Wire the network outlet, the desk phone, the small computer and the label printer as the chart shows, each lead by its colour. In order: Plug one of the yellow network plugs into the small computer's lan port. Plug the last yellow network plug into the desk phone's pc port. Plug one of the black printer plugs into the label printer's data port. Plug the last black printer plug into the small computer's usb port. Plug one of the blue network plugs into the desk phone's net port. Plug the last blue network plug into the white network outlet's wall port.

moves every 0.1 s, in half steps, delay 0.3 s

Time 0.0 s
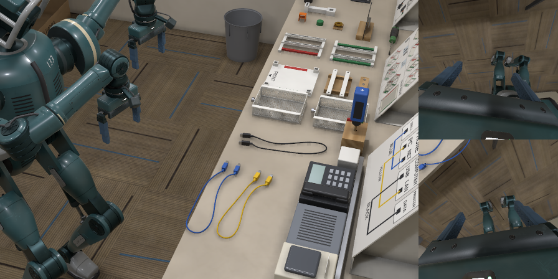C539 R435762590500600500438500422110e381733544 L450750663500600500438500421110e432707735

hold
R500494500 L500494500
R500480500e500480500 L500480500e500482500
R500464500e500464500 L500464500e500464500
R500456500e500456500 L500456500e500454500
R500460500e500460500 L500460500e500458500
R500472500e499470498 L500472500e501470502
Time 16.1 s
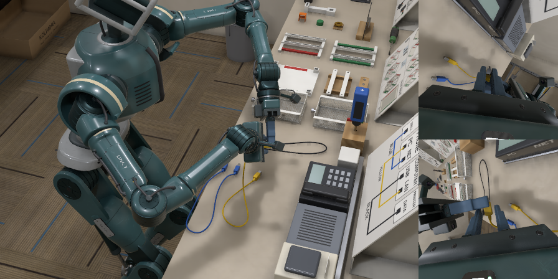C539 R536787602538565566503571429028e458766519 L541787600503571430503429429012e527734712

hold
hold
hold
hold
hold
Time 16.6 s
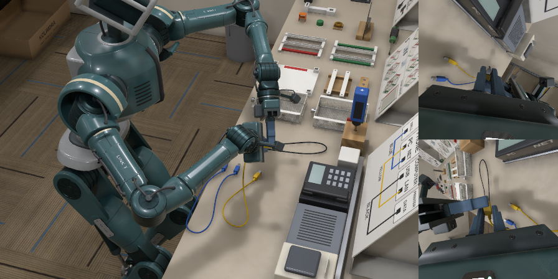C539 R536787602538565566503571429015e458766519 L541787600503571430503429429012e527734712

L500500500500500500515
hold
hold
hold
L499490514501498502500
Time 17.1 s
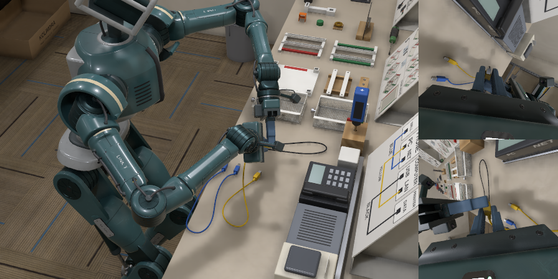C539 R536787602538565566503571429015e458766519 L541787600503571430503429429024e527734712

L496470542505494503500
R495498491 L495468551514486507503
R490492472 L496492532523472512500e496456498
R484490456 L496518511530462517500
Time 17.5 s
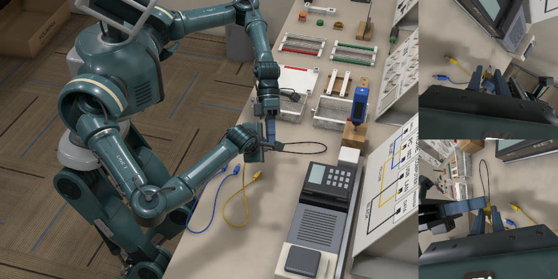C539 R536787602538565566503571429015e458766519 L541785602504571430504430429027e527734712

R484488449 L494528502532458517500
R483488452 L493532504532458517500
R483488452 L493534504532458517500
R483488452 L493534504532460517500
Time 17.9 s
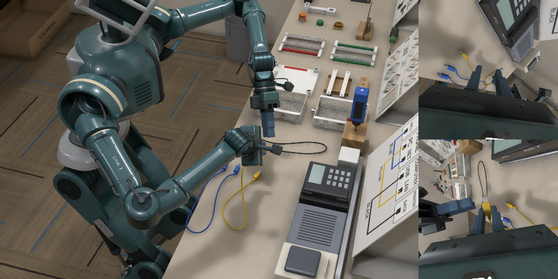C539 R534785595538565566503571429015e455765516 L540785608509583444526444421030e526726713

R483488452 L490532503534460519500
R483488452 L490530503532458517500
R483488452 L488530505532458517500
R483488452 L488530505532460517500e500498435
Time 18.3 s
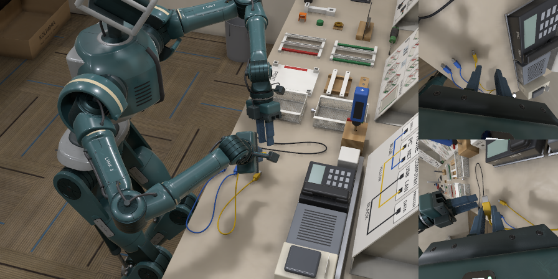C539 R531783585538565566503571429015e448763512 L539792609511594468556468423030e528722701

R483488452 L490532503530464517500e499502439
R487490462 L491548502520474512500
R493496479 L494572499509486505500
L497568500
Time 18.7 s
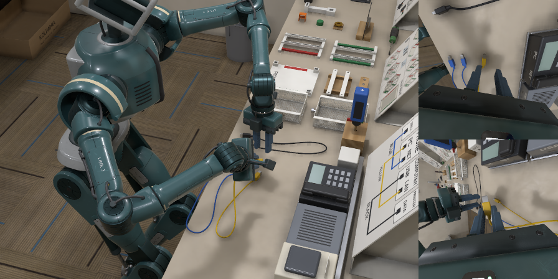C539 R527780575538565566503571429015e441761508 L536798609503600493579493439030e529721687

L500536500
hold
L500498500
hold
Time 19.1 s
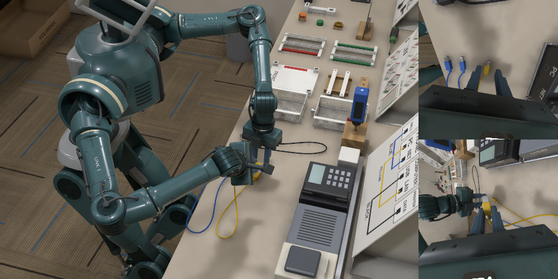C539 R526779571537565566503571429015e438759507 L535811610500600501585501447030e530727679

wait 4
L499524496500502500500
L496546493500504500500
L495556494
L499544496500502500500
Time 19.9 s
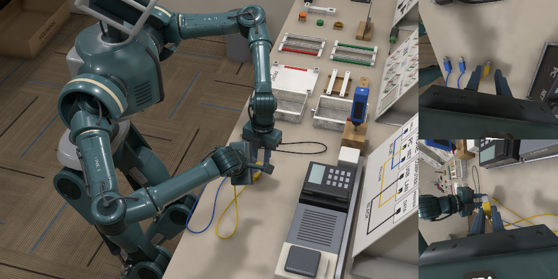C539 R526779571538565566503571429015e438759507 L535811609500600500584500446030e530728679

L500530497
L500516500
hold
hold
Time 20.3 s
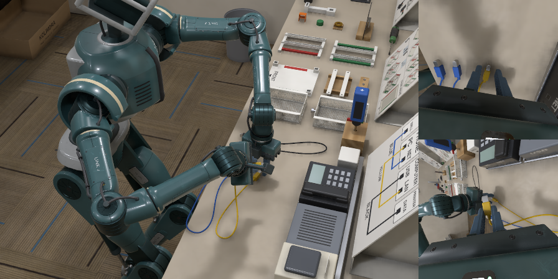C539 R526779571538565566503571429015e438759507 L535821608500600500583501445030e530734676

hold
L500500500500500500470
hold
hold
hold
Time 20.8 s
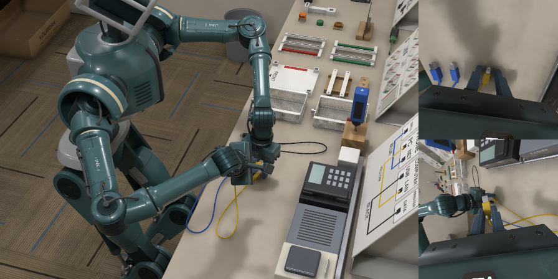C539 R526779571538565566503571429015e438759507 L535822608500600500583500445030e530734676

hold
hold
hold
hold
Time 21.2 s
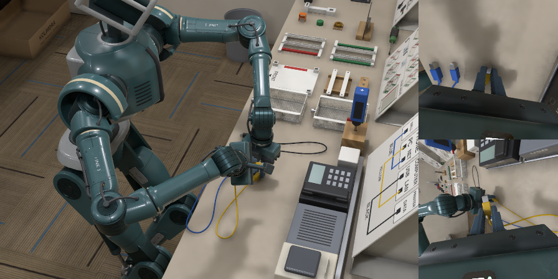C539 R526779571538565566503571429015e438759507 L535822608500600500583500445012e530734676

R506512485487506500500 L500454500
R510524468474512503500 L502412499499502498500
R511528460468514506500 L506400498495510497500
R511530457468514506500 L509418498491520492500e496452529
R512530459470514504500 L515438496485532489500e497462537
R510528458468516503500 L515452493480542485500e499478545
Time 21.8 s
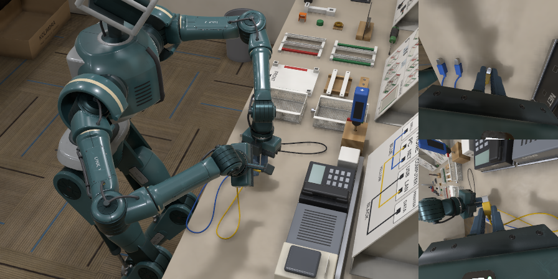C539 R527782567540572556498562422015e438757507 L535810608501600499583499444013e530727679

R510526458467516504500 L516460494476546484500e500488550
R511526460467514504500 L516460494476548484500
R511526457468514506500 L518460493476548484500
R510526458468514506500 L518460493476546484500
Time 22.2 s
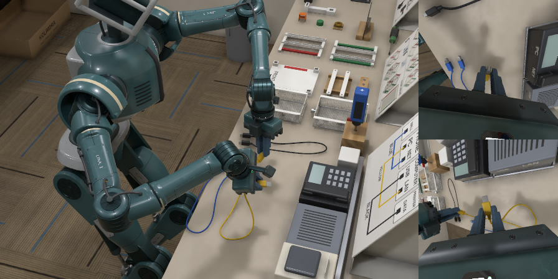C539 R530788559542583537489546412015e440756507 L537799607507599489569487428012e530722685

R509526461468514506500 L515460493474546488500
R509528464468514503500 L512458493474546493500
R509528467471514503500 L511458494472546497500
R509530470474512503500 L511456494470548499500
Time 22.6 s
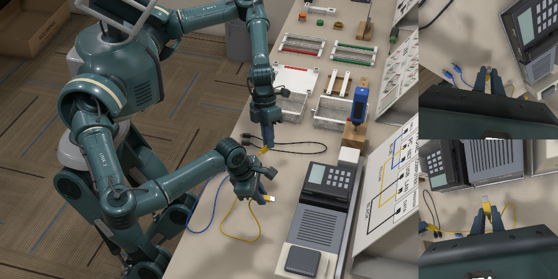C539 R532794550542590509477521405015e445755508 L541789606512593466534464413012e529722699

R511540475484508503500 L509458495470548501500
R510550481 L509458495470548501500
R511556488 L507458496472548500500
R511556494 L506460498472544500500
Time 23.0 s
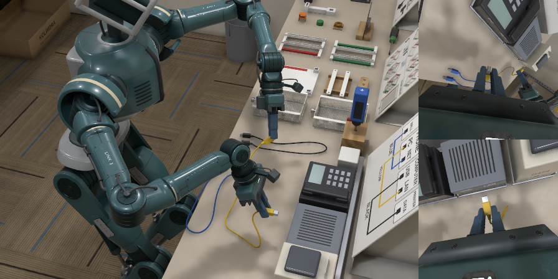C539 R534800543540591488468501405015e449756510 L543780605499584445503445416012e528729708

R510548497 L504474499482528500500
R510540497
R507528496
R506522498
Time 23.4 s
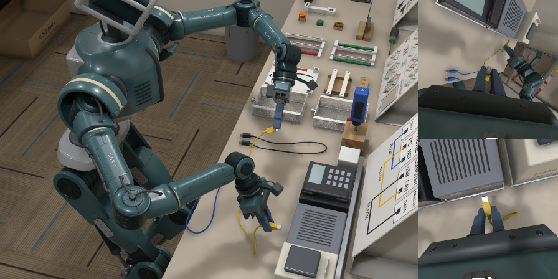C539 R536810541540591487467500405015e449759511 L545773604481573434481431430012e528736710

hold
hold
hold
R502500499
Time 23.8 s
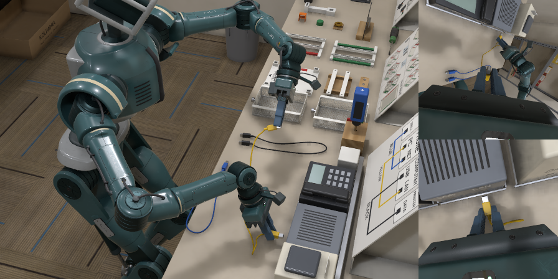C539 R538818540540591487468500405015e450762513 L545772604478571433478429433012e528737710

hold
R504500499
R509498498
R515496496500500503500
R518498493
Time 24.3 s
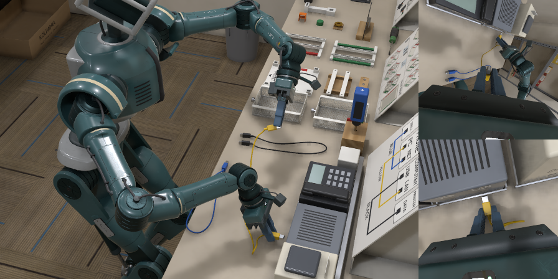C539 R539818540540591487468500405015e450762513 L545772604478571433478429433012e528737710

R518500493
R518500493
R516500494
L500500500
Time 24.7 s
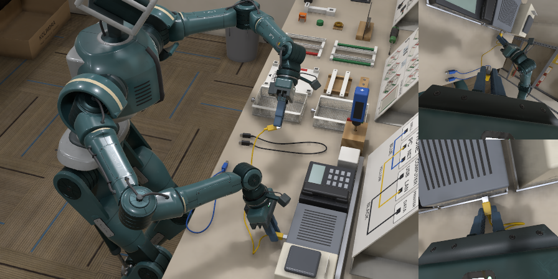C539 R541817539539591487468500405015e453762514 L545772604478571433478429433012e528737710

hold
hold
hold
R512500495
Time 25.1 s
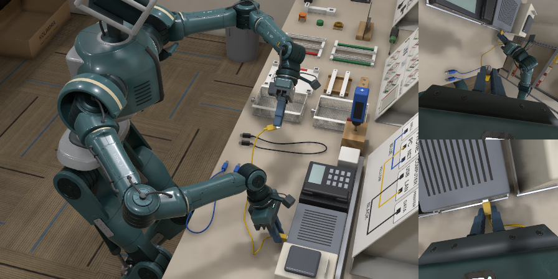C539 R543817538538592487467500405015e454762515 L545771604478571433478429433012e528737710

R518500493
R522500492
R519500492
R519500492
hold
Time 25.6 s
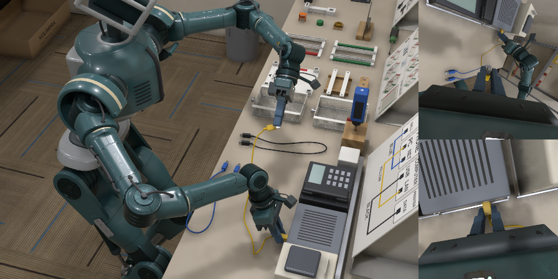C539 R544817538537592487467500405015e455762516 L545771604478571433478429433012e528737710

hold
R513500494
R509500495
R503500497
R500500500
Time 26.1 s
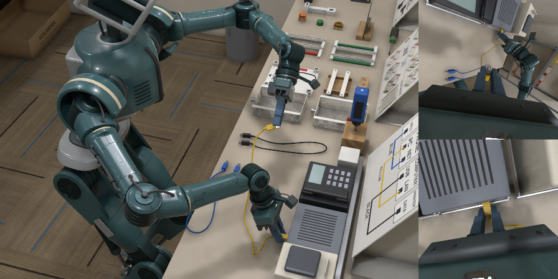C539 R544817538537592487468500405015e456762516 L545771604478571433478429433012e528737710

R500500500
hold
hold
hold
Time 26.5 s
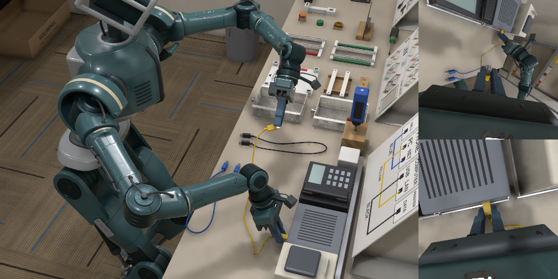C539 R544817538538591487468500405015e455762515 L545771604478571433478429433012e528737710

hold
R497500500
hold
hold
R497498500500500500514
R497498500500500500512
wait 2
R491480505
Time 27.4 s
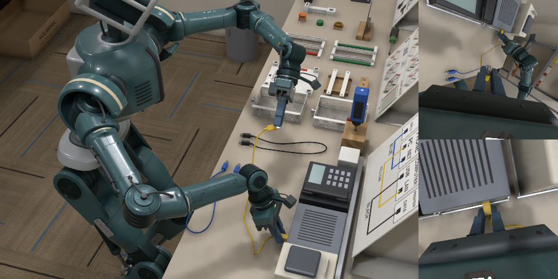C539 R544817538539591487468500405025e454762515 L545771604478571433478429433012e528737710

R476444515
R468418534507500496503 L500500500
R473418559521500493500
R478422578531500490500
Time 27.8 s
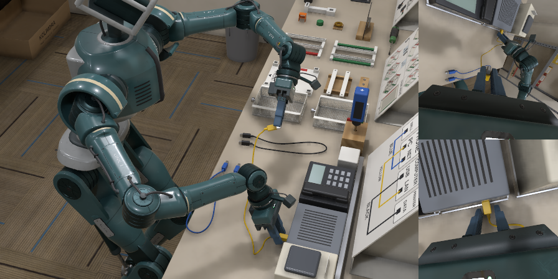C539 R543814539539591487468500405027e453760513 L545772604478571433478429433012e528737710

R481426586532500489500
R483426589532500489500
R485428588532500489500
R485428588532500489500
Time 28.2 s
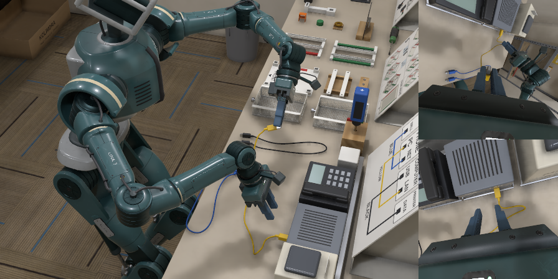C539 R537797551544590501468516407030e450756511 L545772604478571433478429433012e528737710

R482426588532500489500
R482424588533500486500
R483424587533500486500
R485426588534498488500
